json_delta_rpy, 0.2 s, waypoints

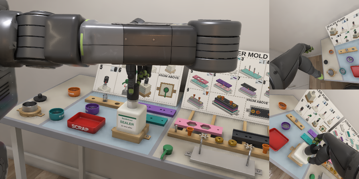R 355 -409 185, -1 0 -100, 98 -19 -1, 58, tips 15 10 124, 24 83 126, 6 84 125, -10 40 66, -21 39 59. L 497 -81 472, 0 0 -100, -100 0 0, 96, tips 15 12 123, 21 -106 124, 4 -106 125, -13 -107 122, -28 -104 102. Camera -523 -413 516, 93 0 -36, 2 -100 5

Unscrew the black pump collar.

{"right": {"position": {"x": 1.2, "y": 0.1, "z": 0.3}, "rotation": {"roll": -0.3, "pitch": -0.4, "yaw": -24.2}, "thumb": {"thumb_x": -0.6, "thumb_y": -0.6, "thumb_z": 0.0}, "index": {"index_x": 0.1, "index_y": 0.3, "index_z": 0.0}, "middle": {"middle_x": -0.1, "middle_y": 0.6, "middle_z": 0.3}, "ring": {"ring_x": 0.0, "ring_y": -0.4, "ring_z": -0.7}, "little": {"little_x": 0.2, "little_y": -0.1, "little_z": 0.0}}, "left": {"position": {"x": 0.3, "y": -0.1, "z": -0.1}}}
